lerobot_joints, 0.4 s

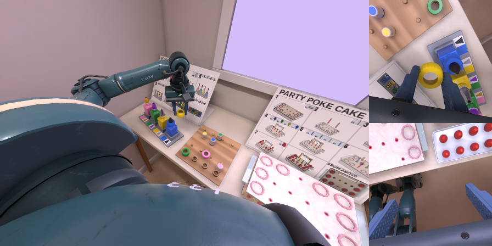R joints 96 87 -70 127 -73 110 -137, 300 -361 293, 0 0 -100, 0 -100 0, 110. L joints 56 64 -49 112 -100 104 83, 412 322 169, 0 0 -100, -66 75 0, 37. Torso joints 405. Base. Head 38 46. Camera 93 50 534, 55 43 -72, 62 -79 0
{"right_j1.pos": 96.3, "right_j2.pos": 87.1, "right_j3.pos": -70.0, "right_j4.pos": 127.1, "right_j5.pos": -73.1, "right_j6.pos": 110.4, "right_j7.pos": -136.9, "right_grip.pos": 100, "left_j1.pos": 56.1, "left_j2.pos": 64.2, "left_j3.pos": -49.1, "left_j4.pos": 112.5, "left_j5.pos": -99.9, "left_j6.pos": 104.0, "left_j7.pos": 83.5, "left_grip.pos": 33, "t1.pos": 404.8, "forward.pos": 0.0, "left.pos": 0.0, "turn_left.pos": 0.0, "pan.pos": 38.0, "tilt.pos": 46.1}

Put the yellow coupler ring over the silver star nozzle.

{"right_j1.pos": 96.3, "right_j2.pos": 87.1, "right_j3.pos": -70.0, "right_j4.pos": 127.1, "right_j5.pos": -73.1, "right_j6.pos": 110.5, "right_j7.pos": -136.9, "right_grip.pos": 100, "left_j1.pos": 52.0, "left_j2.pos": 73.7, "left_j3.pos": -44.9, "left_j4.pos": 110.3, "left_j5.pos": -96.9, "left_j6.pos": 101.4, "left_j7.pos": 116.0, "left_grip.pos": 30, "t1.pos": 404.8, "forward.pos": 0.0, "left.pos": -0.2, "turn_left.pos": 0.0, "pan.pos": 37.9, "tilt.pos": 46.1}
